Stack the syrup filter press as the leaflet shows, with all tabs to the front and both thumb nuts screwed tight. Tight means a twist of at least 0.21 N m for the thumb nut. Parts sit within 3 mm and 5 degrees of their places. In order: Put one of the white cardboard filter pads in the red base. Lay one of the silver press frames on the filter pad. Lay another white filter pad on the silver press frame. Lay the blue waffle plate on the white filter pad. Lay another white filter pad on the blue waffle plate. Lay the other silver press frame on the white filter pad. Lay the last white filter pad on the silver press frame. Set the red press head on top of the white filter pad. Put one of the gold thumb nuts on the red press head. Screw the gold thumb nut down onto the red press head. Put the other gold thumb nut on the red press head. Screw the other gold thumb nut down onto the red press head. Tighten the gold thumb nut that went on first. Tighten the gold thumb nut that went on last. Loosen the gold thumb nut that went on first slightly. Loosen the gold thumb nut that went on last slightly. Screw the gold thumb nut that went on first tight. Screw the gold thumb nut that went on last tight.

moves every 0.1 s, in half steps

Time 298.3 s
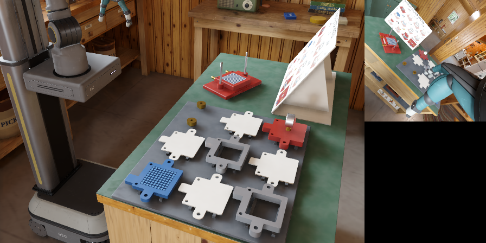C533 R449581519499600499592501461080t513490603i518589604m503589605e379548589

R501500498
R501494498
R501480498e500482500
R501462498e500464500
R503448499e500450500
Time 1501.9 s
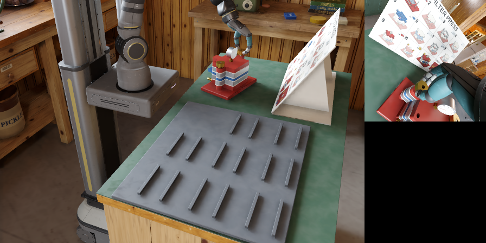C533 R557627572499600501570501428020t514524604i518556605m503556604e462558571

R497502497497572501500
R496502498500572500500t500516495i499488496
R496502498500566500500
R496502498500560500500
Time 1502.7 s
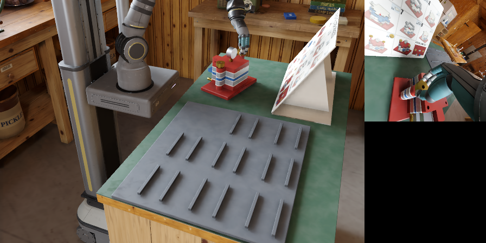C533 R557628572499600501517501401020t514524604i518556605m503556604e475562578

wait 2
Rt499508498i499494498m501496499
Rt501500500i500500501m500499500
Rt500499500i500501500m500501500
R498502499500500500500t500498500i500501500m500502500
Rt499498500i500501499m500502500
Rt499497500i500502500m500503500
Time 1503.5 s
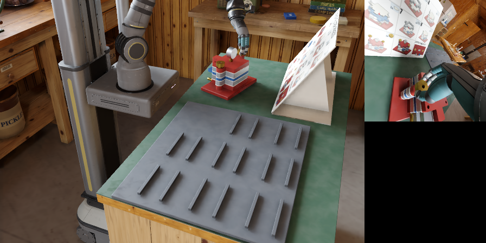C533 R557628572499600501516501401025t514521604i518558605m503559605e475562578

Rt499491500i500509500m500509500
Rt499491500i499511499m500509500
Ri499508500m500506501
Ri499503500
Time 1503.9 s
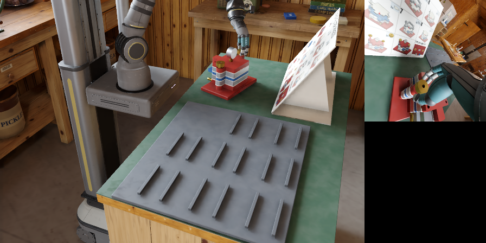C533 R556628572499600501516501401040t513514604i518567605m503567605e475562578

Rm501500500
Ri500499500
R499500497500494500500
R499500497500482500500
R499498497500464500500
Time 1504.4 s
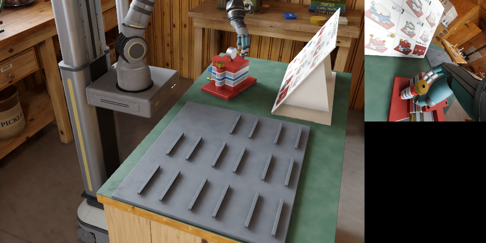C533 R556628572499600500519501402043t513512604i517568605m504567605e474562578

R499498497500446500500
R499498497500428500500
R499498497502412501500
R499498497502402501500
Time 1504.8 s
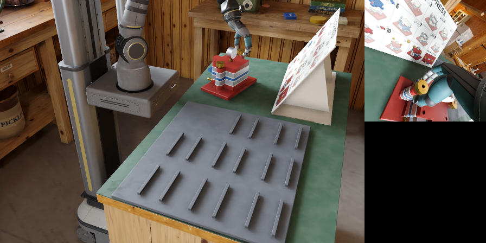C533 R556628572499600500549501413043t513512604i517568605m504567605e466559573

R498498499500398500500
R498500499500398500500
R498500499500396500500
R499500497502398501500
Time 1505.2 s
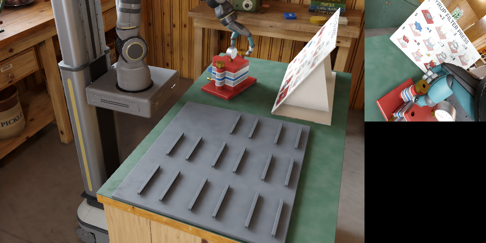C533 R556628573498600499593502463043t513512604i518568605m504567605e457557568

R500498496501404498500
R500500496501408498500
R502500496501408498500
R502500496502406501500
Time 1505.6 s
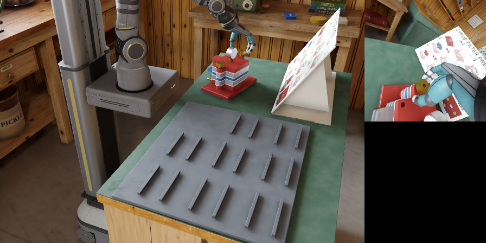C533 R555628573498600498598502518043t513512604i518568605m504567605e456557566

R503498499503402499500
R503496499503398499500e572512534
R503496499502394496500
R502496501501394498500
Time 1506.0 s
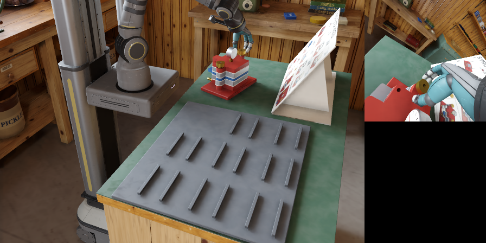C533 R555628572499600498572502570043t513512604i518568605m504567605e467559570

R503498499501394498500
R501500498502396501500
R501502498502396501500
R499502497502398501500
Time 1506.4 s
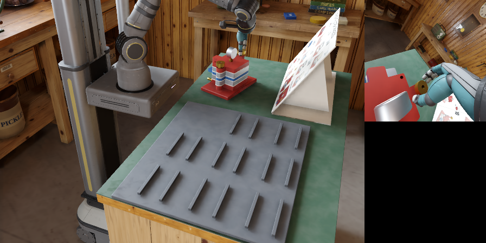C533 R555628572501600498518501598043t513512604i518568605m504567605e483565573

R499500497500404500500
R501500498500416500500
R501500498499434502500
R499500497499452502500
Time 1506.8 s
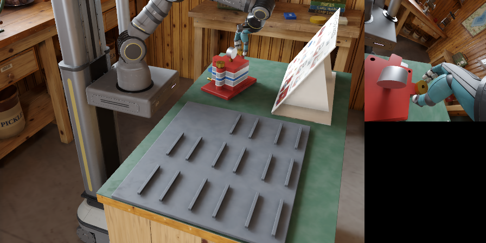C533 R555628572502600499470501596043t513512604i518568605m504567605e494573573

R499500497500472500500e520518504
hold
R498500499500496500500
hold
